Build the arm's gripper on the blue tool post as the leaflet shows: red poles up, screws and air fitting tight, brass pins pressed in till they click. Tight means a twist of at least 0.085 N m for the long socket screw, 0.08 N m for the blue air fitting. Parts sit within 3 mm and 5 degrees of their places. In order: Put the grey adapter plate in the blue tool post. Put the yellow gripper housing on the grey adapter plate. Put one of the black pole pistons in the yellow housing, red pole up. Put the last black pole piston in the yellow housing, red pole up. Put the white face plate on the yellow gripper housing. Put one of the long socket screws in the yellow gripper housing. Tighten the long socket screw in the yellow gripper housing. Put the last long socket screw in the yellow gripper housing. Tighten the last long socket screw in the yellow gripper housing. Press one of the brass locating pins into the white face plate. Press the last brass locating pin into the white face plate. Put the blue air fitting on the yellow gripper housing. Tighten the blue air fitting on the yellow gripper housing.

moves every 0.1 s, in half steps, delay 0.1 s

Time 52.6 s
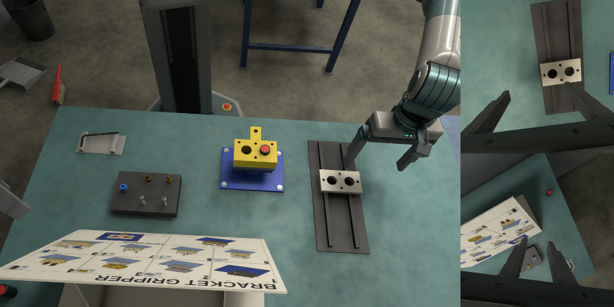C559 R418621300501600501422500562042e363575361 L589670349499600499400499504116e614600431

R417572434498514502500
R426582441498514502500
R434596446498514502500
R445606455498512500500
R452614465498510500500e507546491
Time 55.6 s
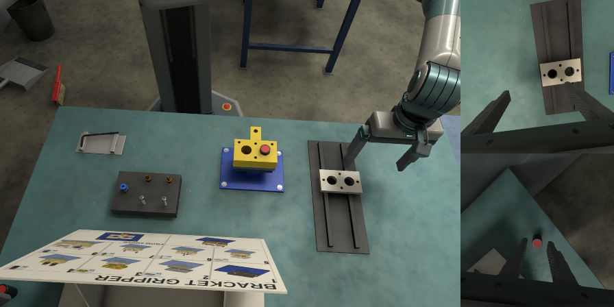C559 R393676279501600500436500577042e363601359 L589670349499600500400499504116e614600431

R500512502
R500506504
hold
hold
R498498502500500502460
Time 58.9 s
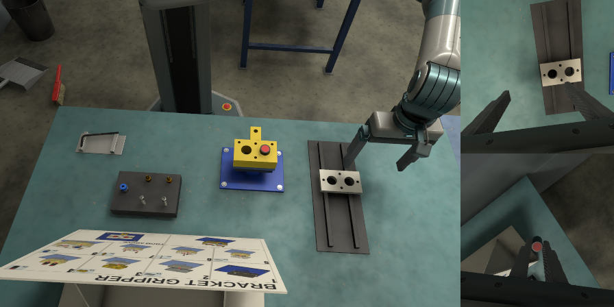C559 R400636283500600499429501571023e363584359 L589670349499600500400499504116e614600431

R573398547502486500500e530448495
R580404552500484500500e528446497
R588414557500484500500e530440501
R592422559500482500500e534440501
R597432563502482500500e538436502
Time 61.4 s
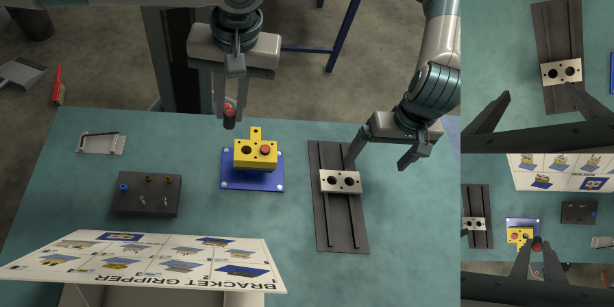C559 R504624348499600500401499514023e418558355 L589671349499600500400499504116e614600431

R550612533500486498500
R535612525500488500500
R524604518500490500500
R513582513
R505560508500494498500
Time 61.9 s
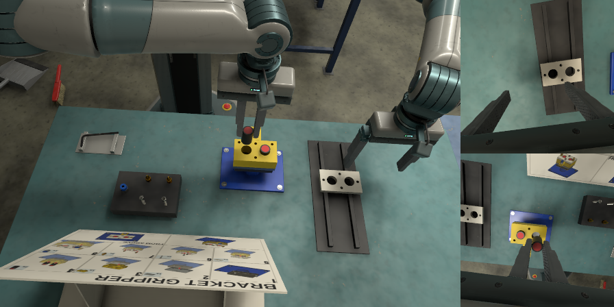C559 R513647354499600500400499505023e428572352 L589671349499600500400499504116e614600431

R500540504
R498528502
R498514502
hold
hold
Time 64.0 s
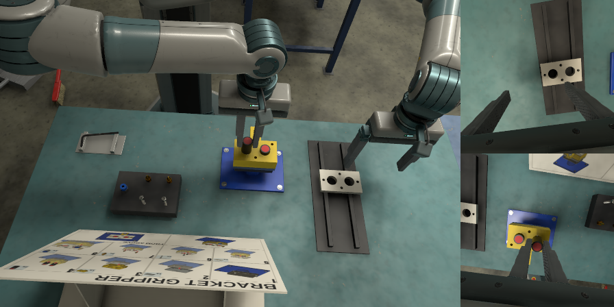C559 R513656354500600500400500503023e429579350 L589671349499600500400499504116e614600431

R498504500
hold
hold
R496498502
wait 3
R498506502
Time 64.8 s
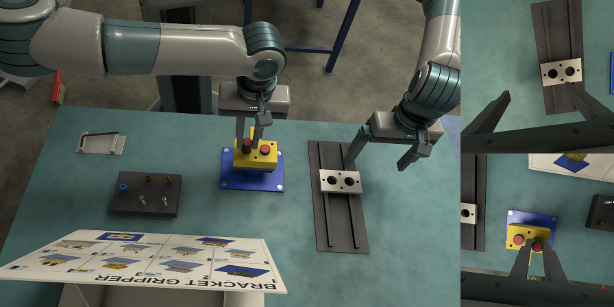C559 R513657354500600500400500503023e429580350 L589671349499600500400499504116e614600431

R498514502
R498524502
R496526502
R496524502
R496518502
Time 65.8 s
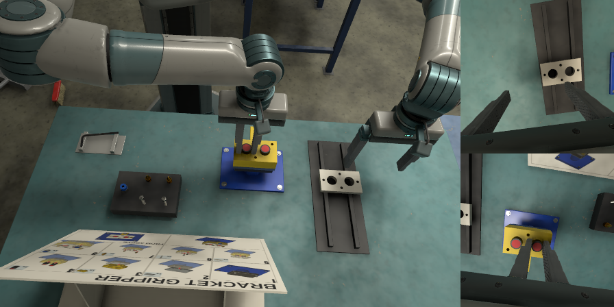C559 R513663354500600500400500503023e429583350 L589670349499600499400499504116e614600431

hold
hold
R496490500 L490498501
R496474500500498500500 L480502496
R479458490500490500500e484474502 L461508490
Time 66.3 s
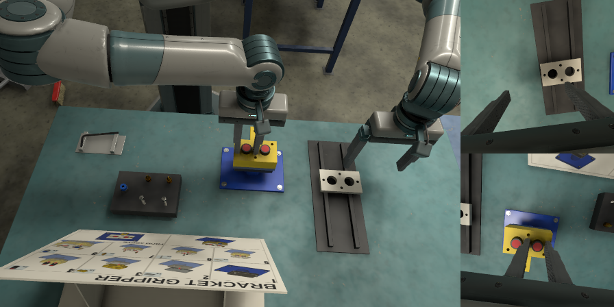C559 R513663354500600500400500503031e429583350 L589671349499600500400499504116e614600431

R449452473500478500500 L440516484
R415458456500468500500 L428522481
R392470443500462500500 L428528481
R381482438500460500491 L442528484
R377490434500462500500 L461524490
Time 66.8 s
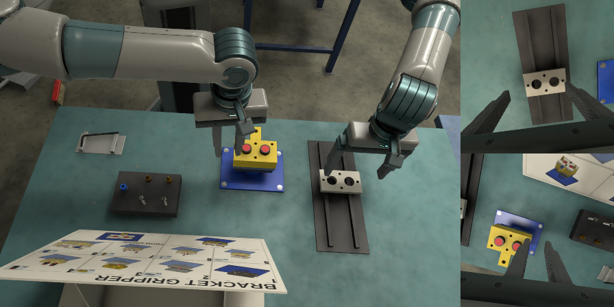C559 R500655346500600500401500484031e418579349 L577675345499600500400499504116e610603425

R377496436500462500500 L475518494
R377502434500464502500e398514508 L488512499
R383508437500464502500e409514511 L492508501
R394512442500466502500e423516512
R413516452500470500500e441518510
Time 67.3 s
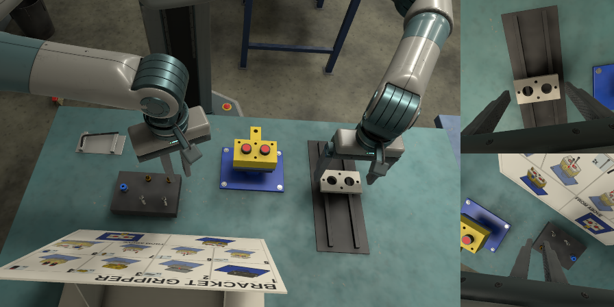C559 R475655331500600500409500458022e394581350 L573679344499600500400499504116e607605422

R436516466500476500500
R460516480500482500500
R479514490498488500500
R490510497498492502500
hold
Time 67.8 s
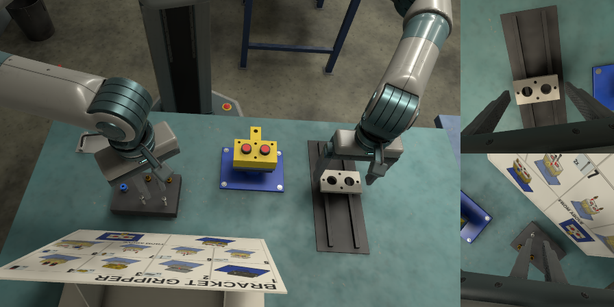C559 R464659325500600500417501445022e384584352 L572679344499600500400499504116e607605422

hold
R500498502500500500500
R500498502
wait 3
R500498502 L502498504
hold
hold
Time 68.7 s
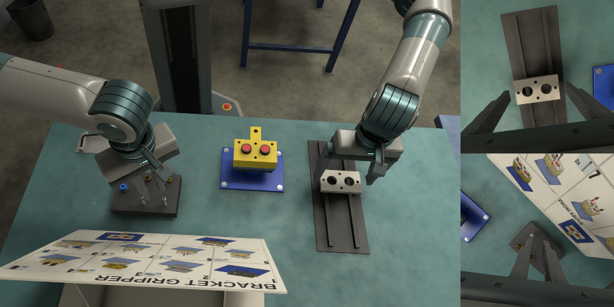C559 R464659325500600500417500444022e384585352 L573679344499600500400499504116e607605422

R500498504
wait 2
R500498502
L500500502
L500506502
L498514502
L498520502
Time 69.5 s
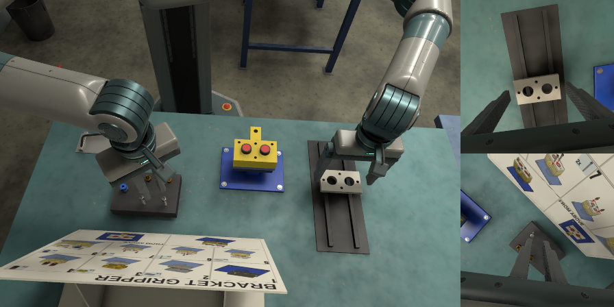C559 R464659325500600500417500444022e384585351 L573680344499600500400499504116e607605422

L498520502
L498516502
L498510502
hold
hold
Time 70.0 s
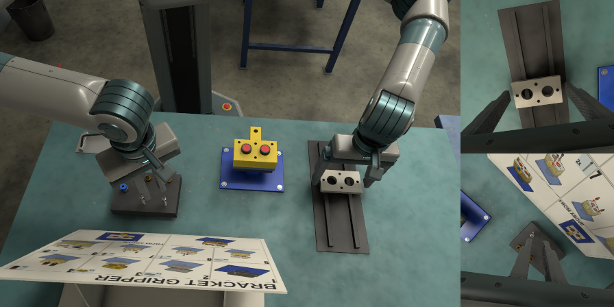C559 R464659325500600500417500444022e384585351 L573684344499600500400499504116e607607422

hold
L500500502500500500460
L500500502500500500460
L500498502500500500460
L498498502500500500490
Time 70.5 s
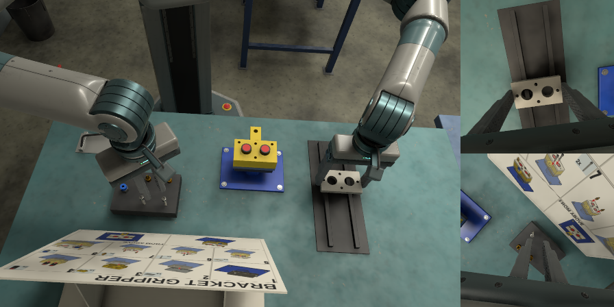C559 R464659325500600500417500444022e384585351 L573684344499600500400499504099e607607422

L498492502500500500490
L498482502500500500490
L498466502
L500450504
L500440504
L500440502
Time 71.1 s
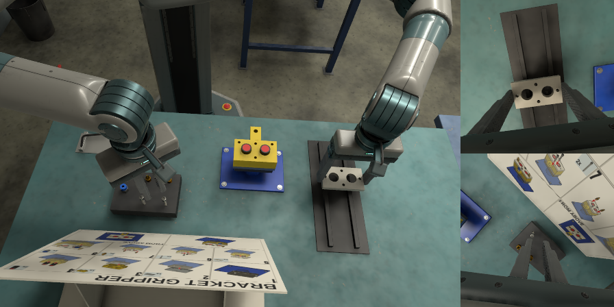C559 R464659325500600500417500444022e384585351 L573678344499600500400499504099e607605423

L500454502
L500472502
hold
hold
hold
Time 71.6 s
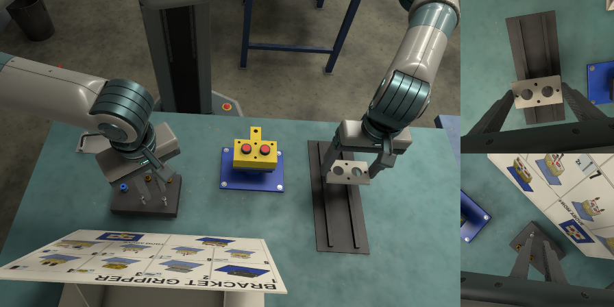C559 R464659325500600500417500444022e384585351 L573671344499600500400499504099e608601423

L492482503
L480468506
L453452511
L425444518e481472476
L398446522e473470471
L380454526
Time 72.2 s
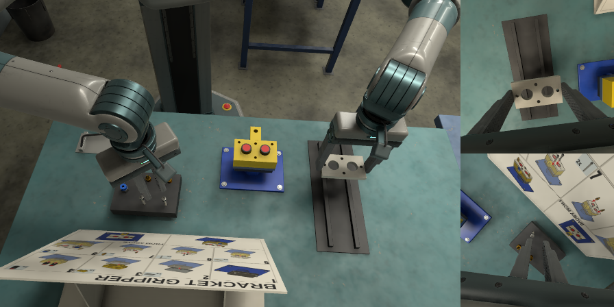C559 R464659325500600500417500444022e384585351 L567665345499600499400500504099e607598421

L370464527
L368472529
L366478528
L370482527
L380492526
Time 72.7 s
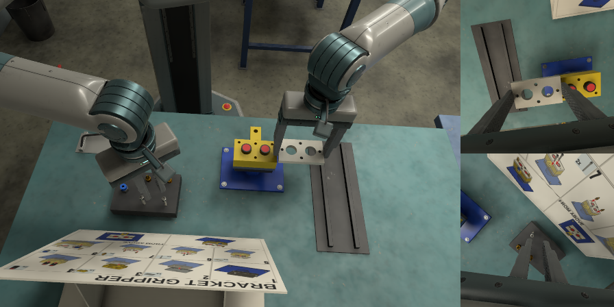C559 R464659325500600500417500444022e384584351 L540658350500600499400500504099e598594413

L396500523
L423510518
L451514513
L475516509
L490512505500500502500
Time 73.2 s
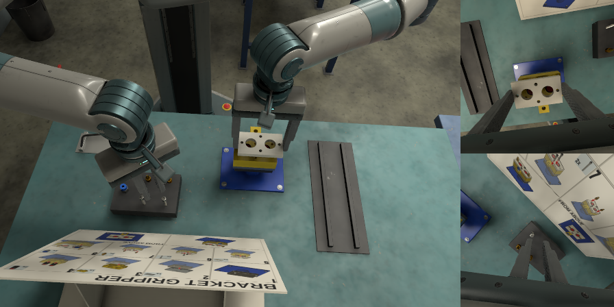C559 R464659325500600500417500444022e384584351 L520658353500600500400500504099e588594404

L498508502
hold
L500500502
hold
hold
L500500504
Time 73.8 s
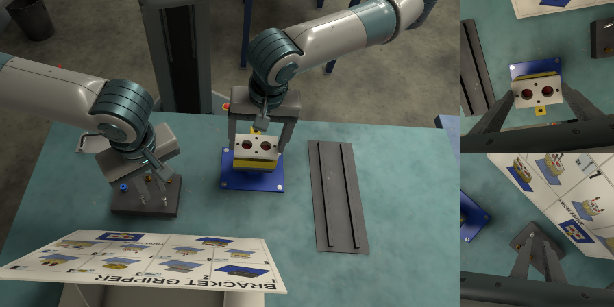C559 R464659325500600500417500444022e384584351 L519660354499600500400499504099e588596404

L500502504
L500504502
L500504502
L500504502
L500504502
L500506502
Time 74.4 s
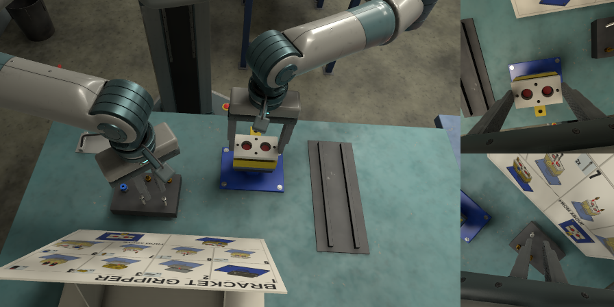C559 R464659325500600500417500444022e384584351 L519661354499600500400499504099e588596404

hold
L500502502
hold
hold
L500504502
L500508502
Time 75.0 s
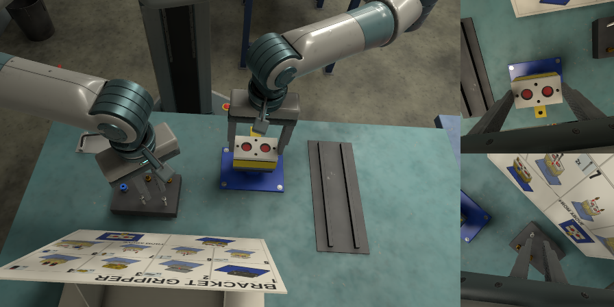C559 R464659325500600500417500444022e384584351 L519663354499600500400499504099e588597404

L500508502
hold
hold
L500502502500500500514
L500500502500500500513
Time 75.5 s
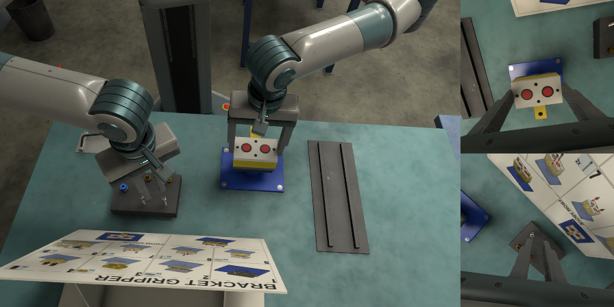C559 R464659325500600500417500444022e384584351 L519664354499600500400499504099e588598404

L500500502
hold
R500500504 L500494504
R504508504 L502480504
R509520505 L509464505e504474504
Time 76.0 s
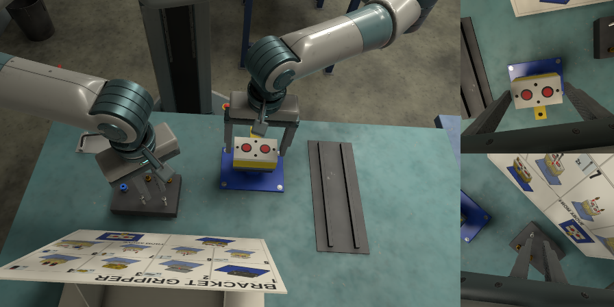C559 R464660325500600500417500444022e384584351 L519664354499600500400499504112e587598404

R513530507 L536452517
R515536509 L567450529
R515532507 L599454542
R513524507 L616460551
R508516503 L624466554
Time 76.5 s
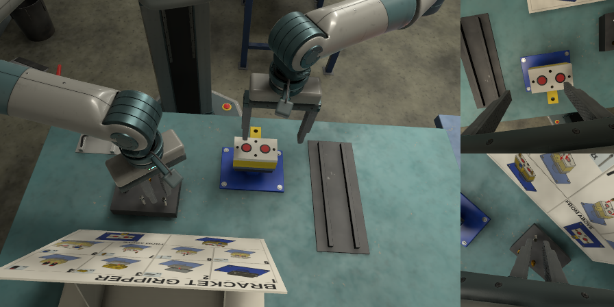C559 R466666326500600500417500444022e386588351 L530655358499600499400499504112e595592410

R504510504 L626470556
L624476556
L624478554
L624482554
L626484554e562496600
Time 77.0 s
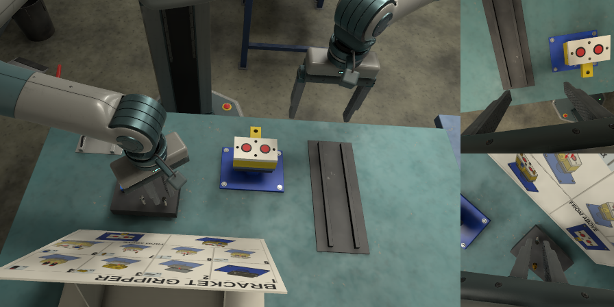C559 R467668326500600500417500444022e387589350 L556649370499600499400499504112e613591430

L626488554
L624492554
L613496549
L601500544
L576504535
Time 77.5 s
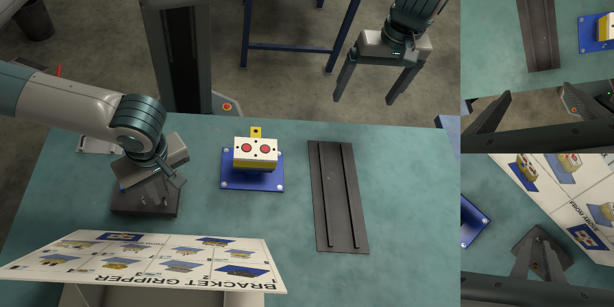C559 R468668326500600500417500444022e387590350 L582648381499600499400499504112e625591452

L553508525
L530510515
L517508508
hold
hold
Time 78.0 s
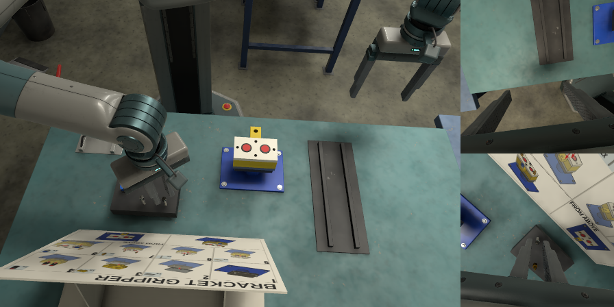C559 R468668326500600500417500444022e387590350 L592650385499600500400499504112e628593462

L498500502
hold
hold
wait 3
R496500500 L496496500
hold
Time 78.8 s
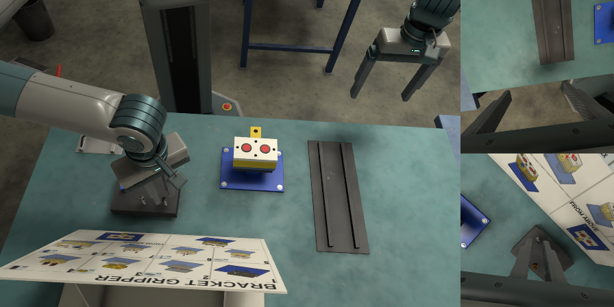C559 R468668326500600500417500444022e387590350 L592650385499600500400499504112e628593462

hold
hold
R498498502 L498498502
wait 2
R498506502
R498512502
R498518502
R498518502
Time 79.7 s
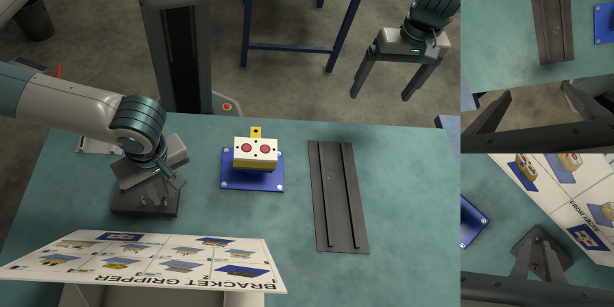C559 R467669326500600500417500444022e387590350 L592650385499600500400499504112e628593462

R498514502
R498510502
hold
hold
hold
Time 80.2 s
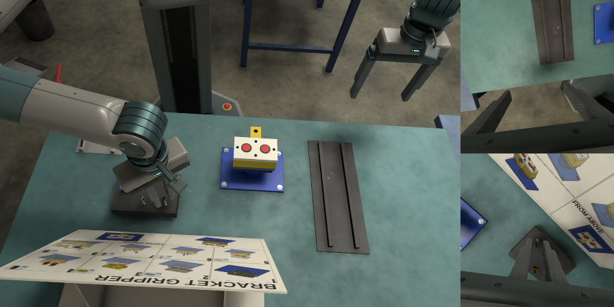C559 R467672326500600500417500444022e387592350 L592650385499600500400499504112e628593462

R498500500500500500478
hold
hold
R498498502
R498494502
R498484502
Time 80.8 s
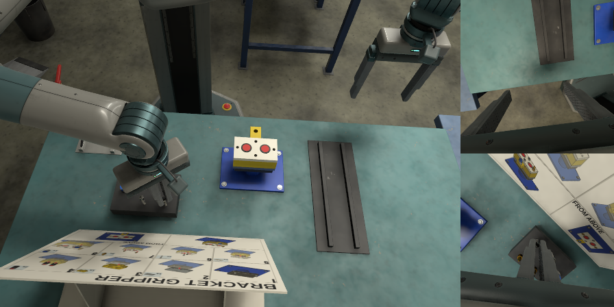C559 R467672326500600500417500444009e387592350 L592650385499600500400499504112e628593462

R498472502
R500464502
R500456502e500474502
R498450502
R498444502
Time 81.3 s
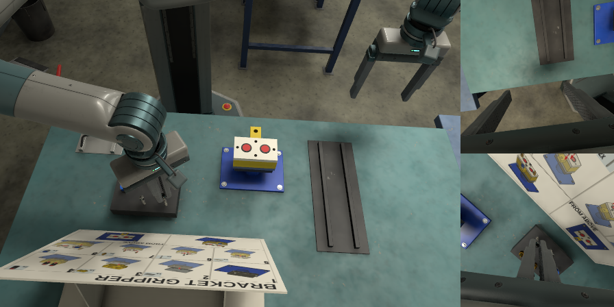C559 R468666326500600500417500444009e387589350 L592650385499600500400499504112e628593462

R498442500
R498452502
hold
hold
hold
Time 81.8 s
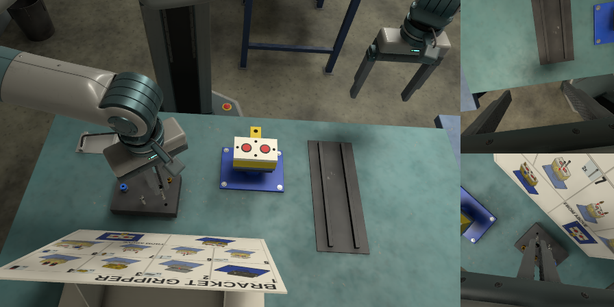C559 R467657326500600500417500444009e387584351 L592650385499600500400499504112e628593462

R498498500
hold
R500496502
R511490507500496500500
R528482515500494500500
R555472525500490500500
R578464536500486500500
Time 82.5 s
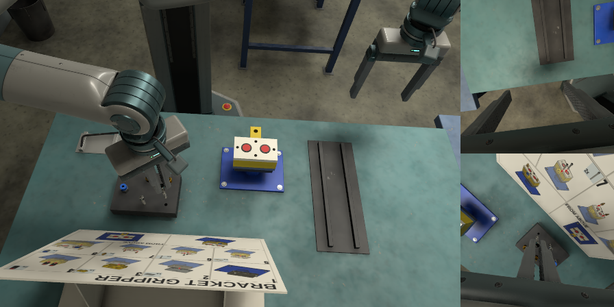C559 R469656327500600500418500442009e388583351 L592650385499600500400499504112e628593462

R597458545500484500500e589476489
R608456551500484498500e598470492
R614458553500484498500
R616460555500484498500
R616464553500484498500
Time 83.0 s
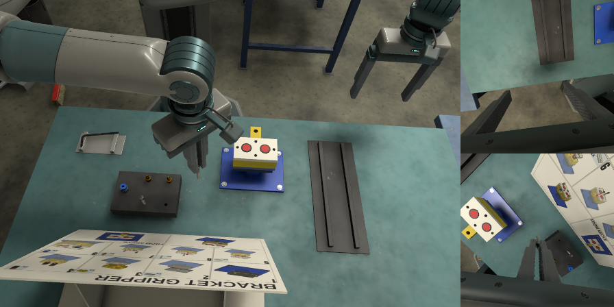C559 R489648336500600500425500434009e405578349 L592650385499600500400499504112e628593462

R616470553500484498500
R605482548500484500500
R591492543500486500500
R565506532500488498500
R540514520500490498500
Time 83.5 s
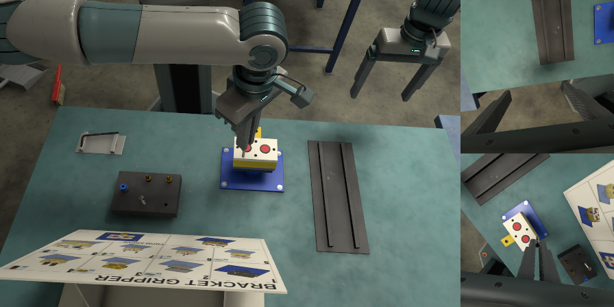C559 R513643346499600501433500426009e428575351 L592650385499600500400499504112e628593462

R517516510
R507514505
hold
hold
hold
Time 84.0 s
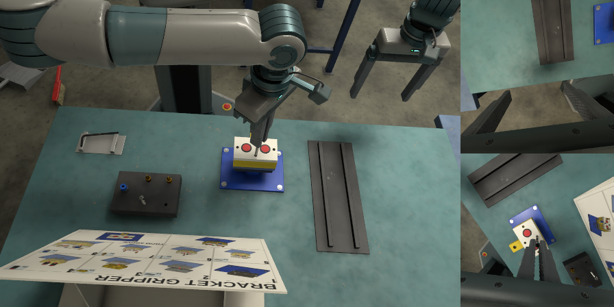C559 R518646349500600501436500423009e433577352 L592650385499600500400499504112e628593462

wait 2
R496500502
R496502502
R496504502
R496506502
R496506502
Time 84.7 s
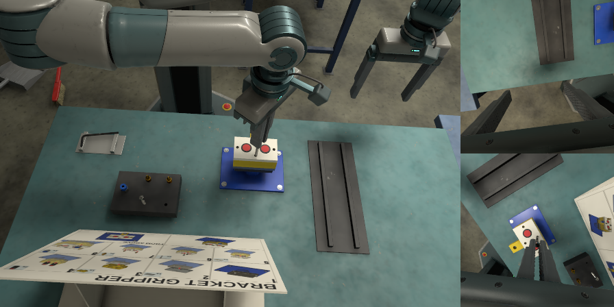C559 R518647349500600501436500423009e433577352 L592650385499600500400499504112e628593462

R496506502
R498504502
R498504502
hold
hold
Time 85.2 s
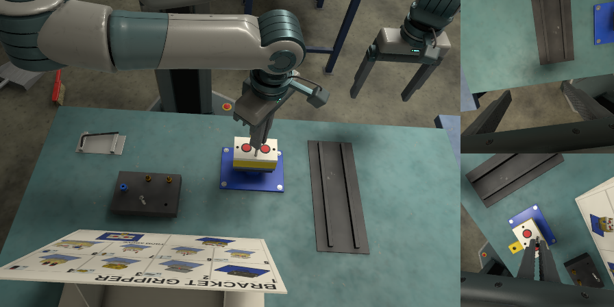C559 R518648349500600501436500423009e433578351 L592650385499600500400499504112e628593462

hold
R498506500
R498516502e504508500
R498526502e506510499
R498530500e508512499
R498534500e504522498
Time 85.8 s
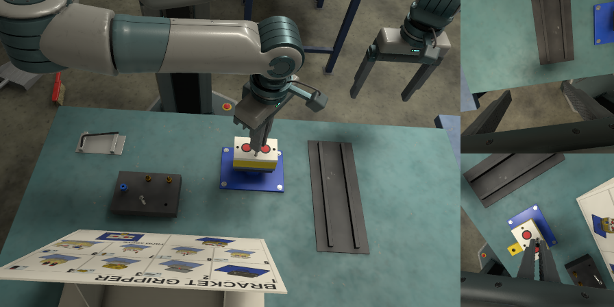C559 R518652349500600501436500423009e434579351 L592650385499600500400499504112e628593462

R496534500
R496530502
R496526502
R496520502
R498514502
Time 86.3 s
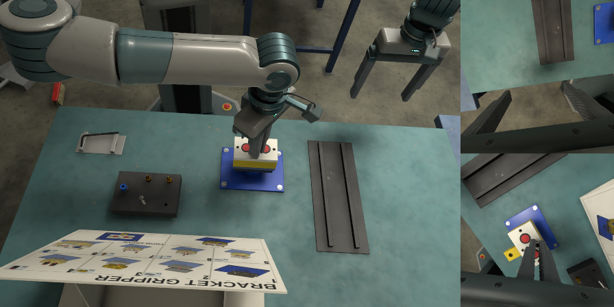C559 R518658349500600501436500423009e434583351 L592650385499600500400499504112e628593462

R498508502
hold
hold
R498504502500544500500
R498504502500590500500
R498504502500624500500
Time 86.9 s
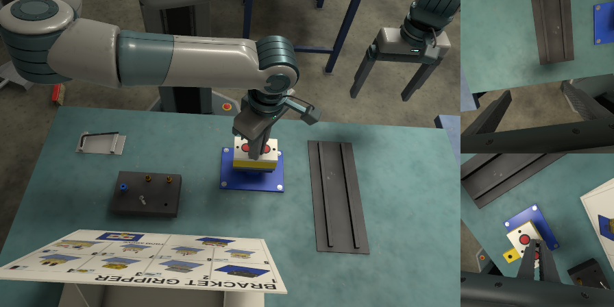C559 R518659349500600500432500426009e434584351 L592650385499600500400499504112e628593462

R498504504500634500500
R498504502500638500500e508486503
R498504502500638500500
R498504502500640500500
R498504502500640500500
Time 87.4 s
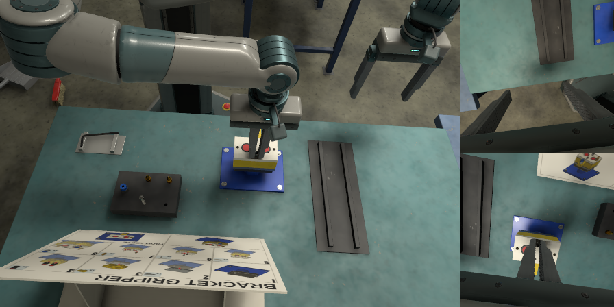C559 R519660350500600500401500511009e434581351 L592650385499600500400499504112e628593462

R498504502500640500500
R498502502500638500500
R498502502500638500500e509484505
R498502502500638500500
R498502502500640500500
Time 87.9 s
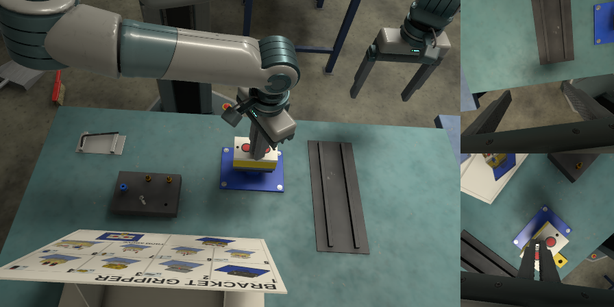C559 R519660350500600500457500590009e435578352 L592650385499600500400499504112e628593462

R498502502500640500500
R498502502500640500500e511480507
R496502502500640500500
R496502502500640500500
R496502502500638500500
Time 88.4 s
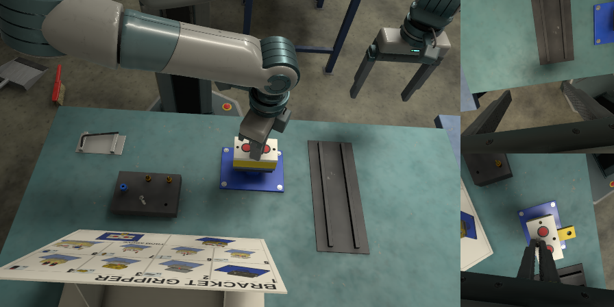C559 R519660349500600500553500585009e436573353 L592650385499600500400499504112e628593462

R496502502500638500500
R496502502500638500500e515474511
R496502502500640500500
R498502502500640500500
R498502502500640500500
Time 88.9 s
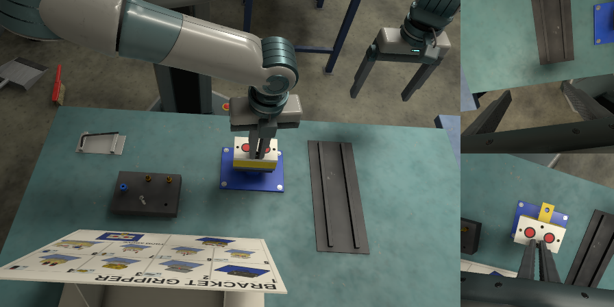C559 R519660349500600500600500500009e437567355 L592650385499600500400499504112e628593462

R498502502500640500500
R498502504500640500500
R498502504500632500500
R498502504500602500500
R498502504500566500514
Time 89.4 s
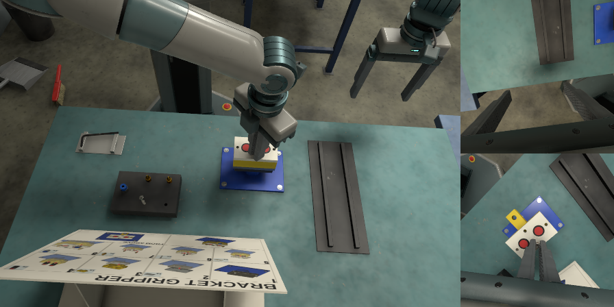C559 R519660349500600500554500416008e440560358 L592650385499600500400499504112e628593462

R498502502500532500508
hold
hold
hold
hold
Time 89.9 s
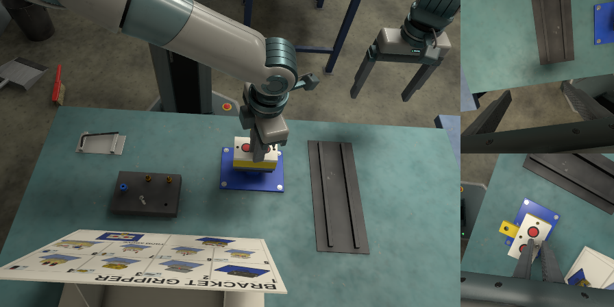C559 R519660349500600500527500404016e441558359 L592650385499600500400499504112e628593462

R496498502500454500500
R498498502500408500500e495526488
R498498502500374500500
R496498500500362500500
R496498502500360500500
